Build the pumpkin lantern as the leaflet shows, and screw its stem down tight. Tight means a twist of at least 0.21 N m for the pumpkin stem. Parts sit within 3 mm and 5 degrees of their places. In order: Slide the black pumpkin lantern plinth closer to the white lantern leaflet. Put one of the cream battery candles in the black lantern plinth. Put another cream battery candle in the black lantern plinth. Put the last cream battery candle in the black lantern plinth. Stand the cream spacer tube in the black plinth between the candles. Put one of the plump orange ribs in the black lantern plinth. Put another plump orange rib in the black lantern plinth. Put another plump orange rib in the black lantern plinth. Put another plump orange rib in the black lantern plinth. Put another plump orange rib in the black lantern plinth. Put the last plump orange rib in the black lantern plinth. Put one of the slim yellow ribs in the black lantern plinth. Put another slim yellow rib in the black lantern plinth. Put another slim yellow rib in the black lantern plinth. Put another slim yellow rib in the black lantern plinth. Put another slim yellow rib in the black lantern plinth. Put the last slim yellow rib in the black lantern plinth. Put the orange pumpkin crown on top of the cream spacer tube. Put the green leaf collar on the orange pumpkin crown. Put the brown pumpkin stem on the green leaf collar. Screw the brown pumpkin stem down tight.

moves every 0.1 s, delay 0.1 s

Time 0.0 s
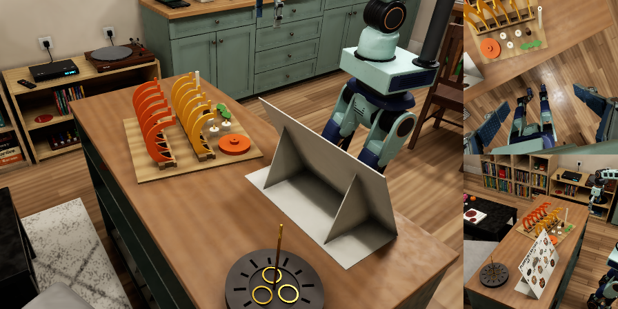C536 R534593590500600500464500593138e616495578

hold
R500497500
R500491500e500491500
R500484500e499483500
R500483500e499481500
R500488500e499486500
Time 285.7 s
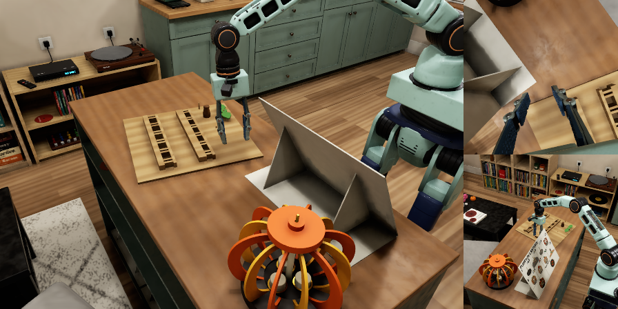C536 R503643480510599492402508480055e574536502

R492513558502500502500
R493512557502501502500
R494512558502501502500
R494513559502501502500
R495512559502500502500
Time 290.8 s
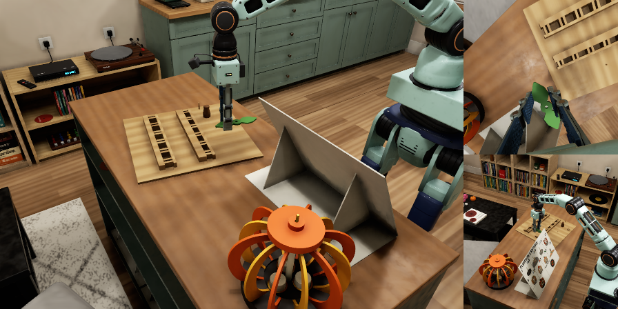C536 R498629476501600497486503599035e579530489

R513481444500528499500
R514482446500529499500
R515484450500527499500
R514485454500525499500
R511489464500519499500
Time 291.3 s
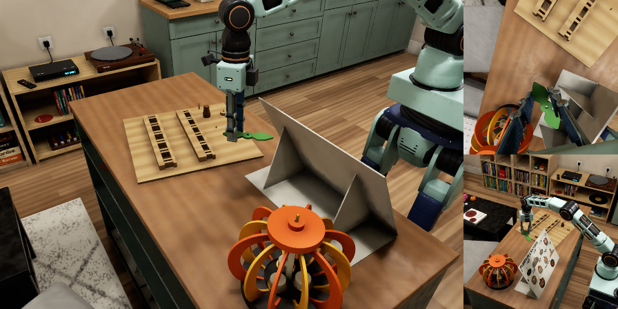C536 R504620447500600497538503592035e586529472

R507493477499512499500
R503497489499506499500
hold
hold
hold
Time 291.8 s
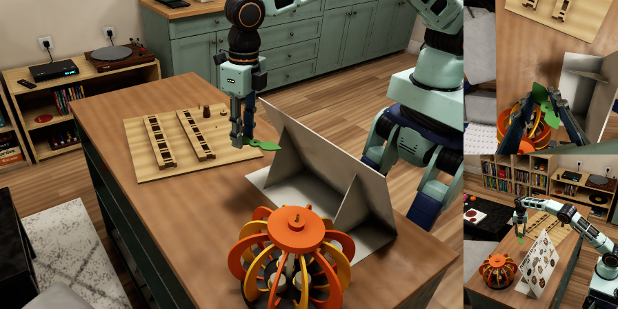C536 R508616435501600497557503582035e589529467

hold
B500505500
B499513500
R501500499 B498519500
B498518501
B499512501
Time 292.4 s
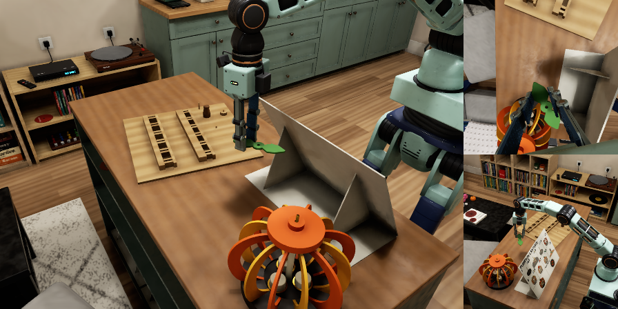C536 R510616432501600496556503582035e591529463

hold
hold
hold
hold
hold
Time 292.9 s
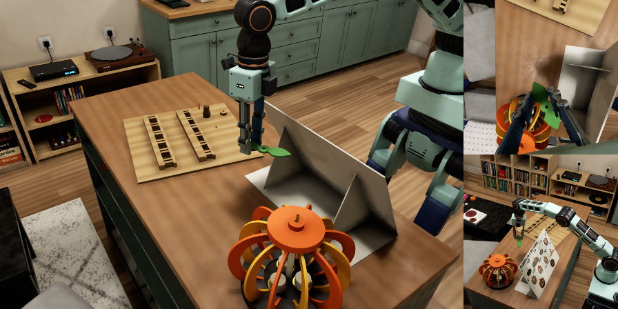C536 R512616429501600496556503583035e593529461

hold
hold
R504498491500505500500
R509496480500512499500
R514494467501519499500
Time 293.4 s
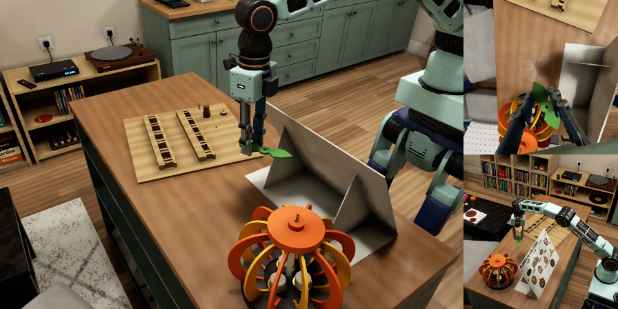C536 R513616427501600496561503579035e594529460

R518494457501525499500
R521493451501528499500
R522494450500530499500
R521497451500532499500
R520500453500532499500
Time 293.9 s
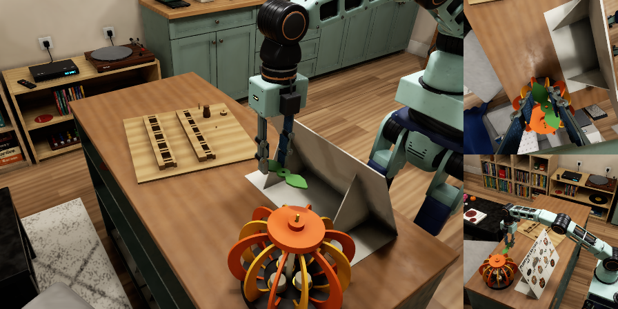C536 R524612403500600497591501541035e599533449

R517506461501529499500
R514510470502526499500
R509512480502521500500
R506511488501515500500
R503507494500508500500
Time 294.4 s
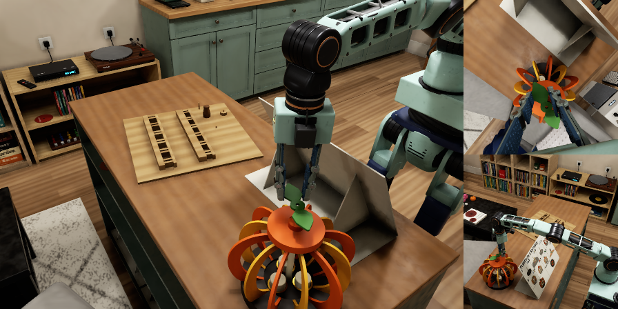C536 R531616386500600500600500494035e602544439

hold
hold
hold
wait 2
R500500499501500500500
R500501498501501500500
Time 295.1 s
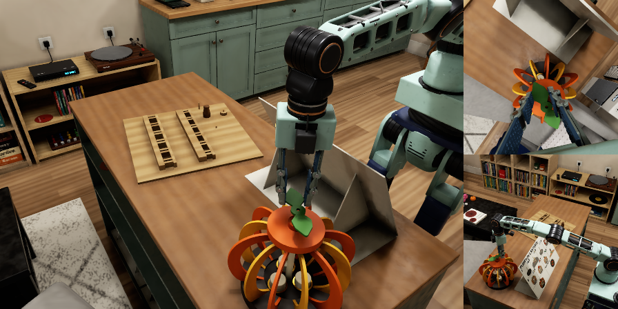C536 R532618385500600500599500490035e602545438

R500502499
R500503500
R500502500
R501503500
R501503501
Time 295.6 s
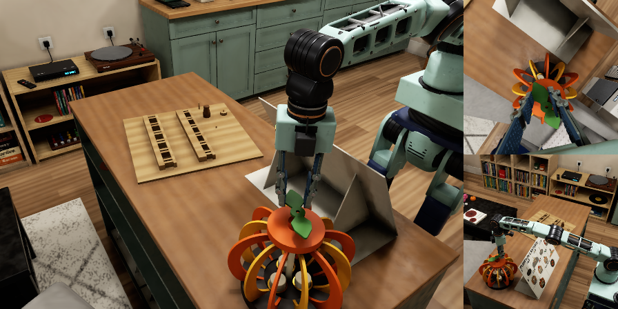C536 R532618384500600501599500489035e601547438

R500502501
R499503500
R500505500
R500506500
R500505500
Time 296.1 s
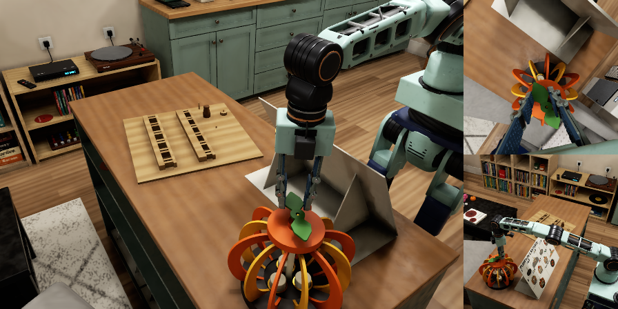C536 R532620385500600501599500489035e602547437

R500505500
R500503500
R500502500
R500502500
R500502500
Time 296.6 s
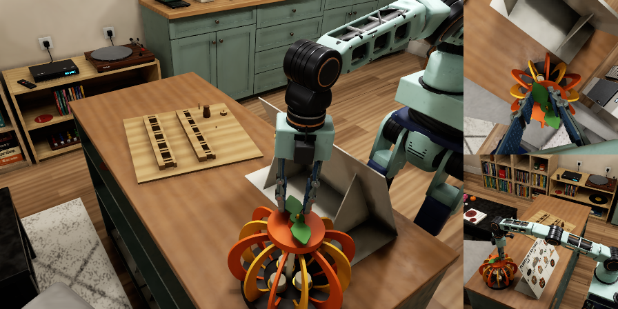C536 R532623385500600501599500489035e602547437

R500502500
hold
hold
hold
R500500500500500500514
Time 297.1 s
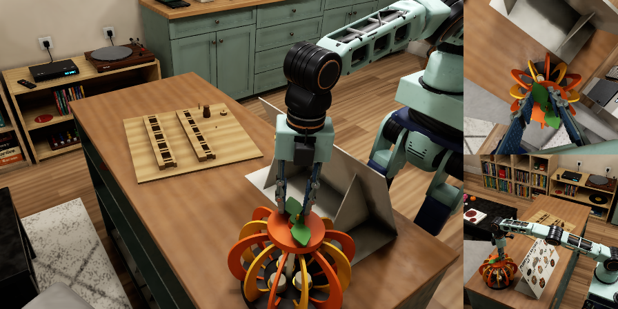C536 R532623385500600501599500489035e602547437

R500500500500500500513
hold
hold
hold
hold
R500490500
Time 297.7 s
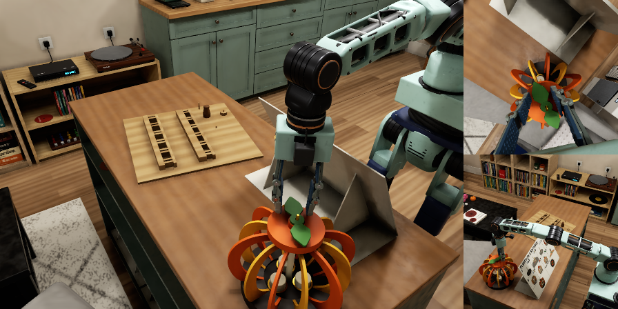C536 R532623385500600501599500489049e602547437

R500480500500499500500
R498481504500497500500
R497489511500493500500
R494497524500486500500
R492501536500478500500
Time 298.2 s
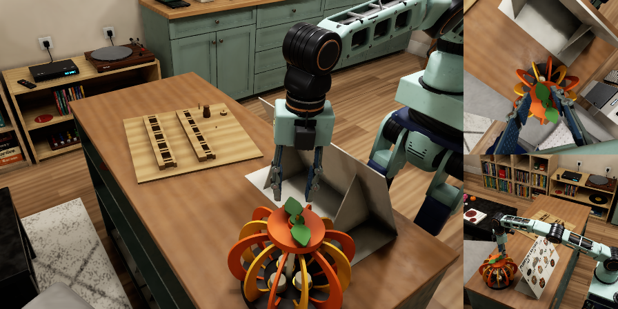C536 R531617388500600501600500497049e602544439

R489506547500471500500
R487508554500466500500
R485509558500464500500
R485509557499465500500
R485511556500465500500
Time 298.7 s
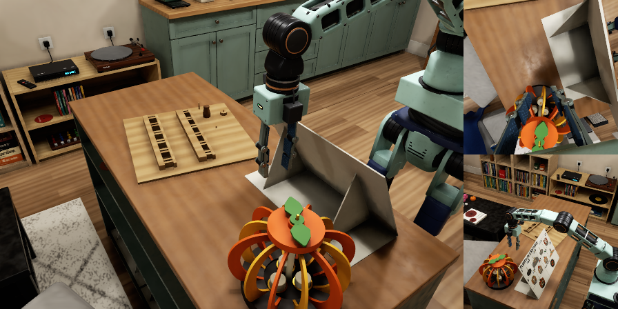C536 R524620415500600500585500553049e602529449

R484511557500465500500
R484511555500465500500
R484512556500465500500
R484513557500465500500
R484513557500464500500
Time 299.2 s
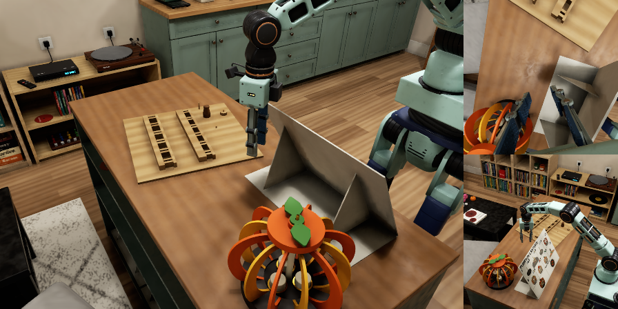C536 R516627446500600500535500594049e595523466

R484512557500464500500
R485512555500465500500
R484513557500465501500
R485514557500465501500
R485513556500465500500
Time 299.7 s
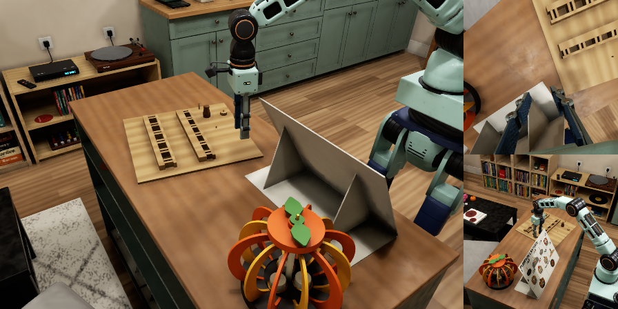C536 R508634477501600500470500595049e587525484

R486513556500464500500
R486513556500464501500
R486513557500464501500
R486513557500464501500
R486513557500463501500
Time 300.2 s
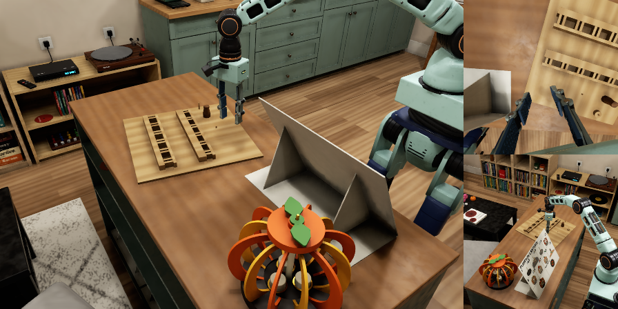C536 R500641507501600500417501555049e580534504

R487513556500463502500
R488513556500464502500
R488513554500466501500
R489512549500469501500
R492509537500476501500
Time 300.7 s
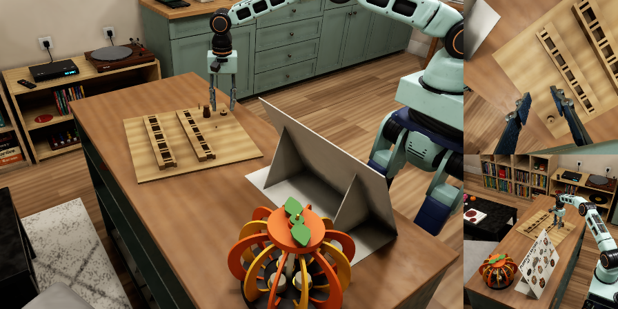C536 R493648537501600500400500492049e576549522

R495506524500484501500
R497503512501492500500
R498501504501497500500
hold
hold
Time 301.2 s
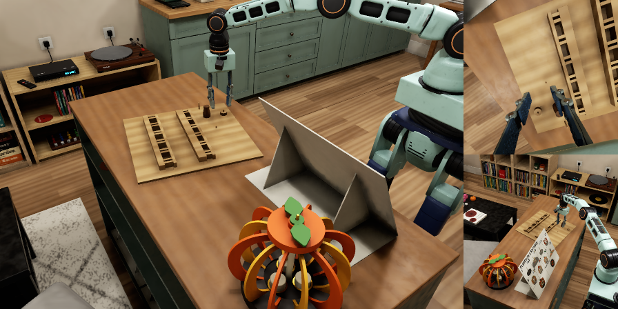C536 R492650547500600500404500471049e575561528

hold
hold
B500498500
B500492500
B501485500
B501478500
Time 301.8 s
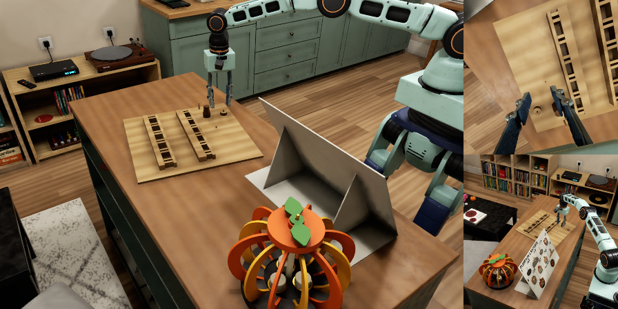C536 R491650547500600500404500471049e574561528

B501472500
B501469500
B502468500
B502470500
B501474500
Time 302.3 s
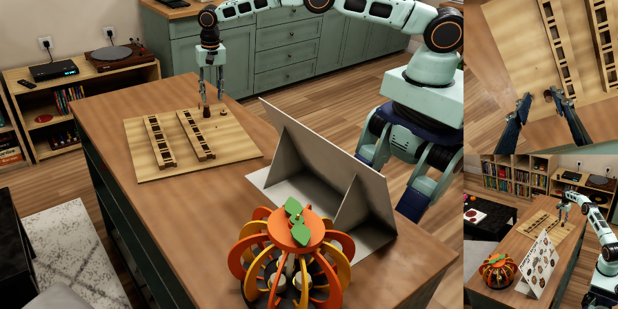C536 R482650560500600500404500471049e566561540

B500480500
B500487500
hold
hold
hold
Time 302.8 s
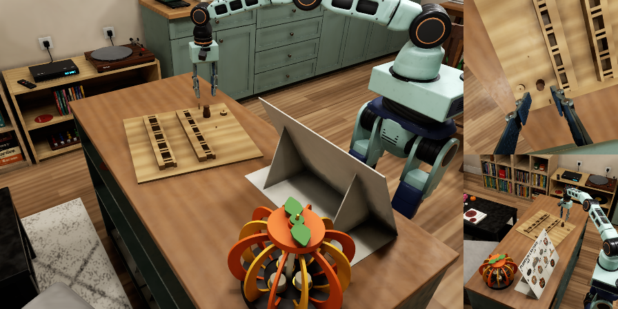C536 R477650567500600500404500471049e560561548

hold
hold
hold
R500512500
R500525499
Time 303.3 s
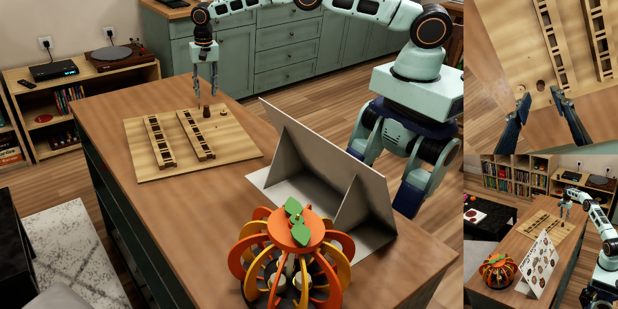C536 R477650567500600500404500471049e560561548

R500536499500499500500
R500539500
R500535500
R499525500
R500513500
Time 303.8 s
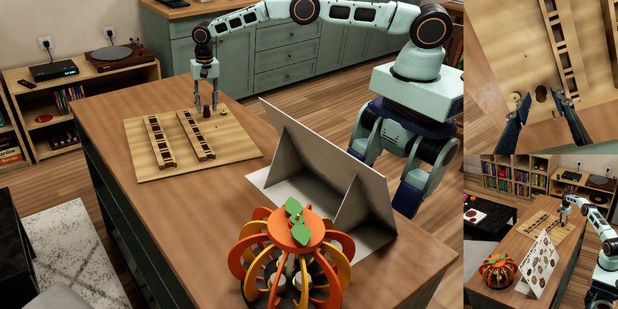C536 R477667567501600500404500470049e559573548

hold
hold
R500500500500500500460
R500500500500500500460
R500500500500500500460
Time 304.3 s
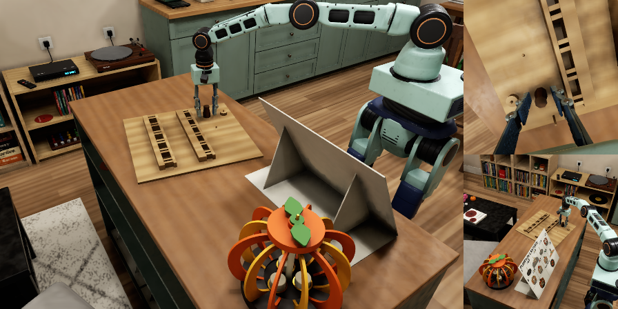C536 R477671567500600500404500471048e559575547

R500500500500500500461
hold
hold
hold
hold
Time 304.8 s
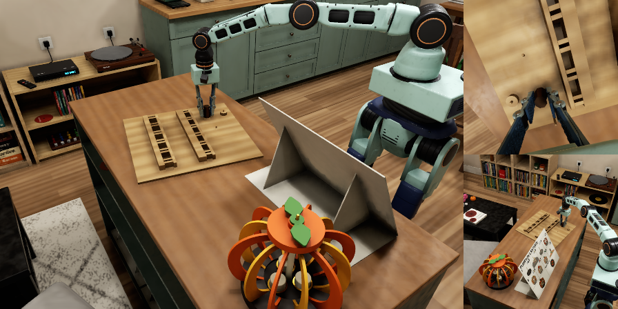C536 R477671567500600500404500470027e559575547

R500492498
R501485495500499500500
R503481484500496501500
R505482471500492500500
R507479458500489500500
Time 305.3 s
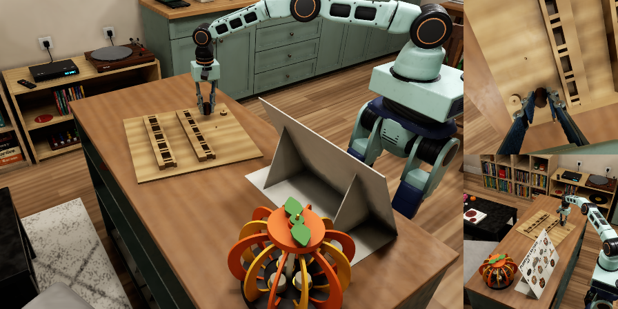C536 R478666564499600500405499468027e559566547

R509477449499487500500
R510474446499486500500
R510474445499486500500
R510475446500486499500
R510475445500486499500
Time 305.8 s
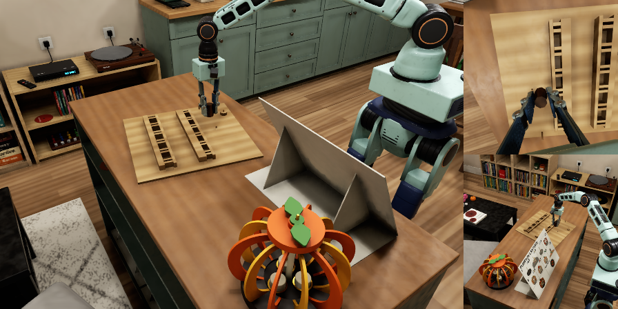C536 R482653537499600499416498446029e562545538

R509475445499486500500
R509475446499487500500
R510474445499486500500
R510475444499486500500
R510475445499486499500
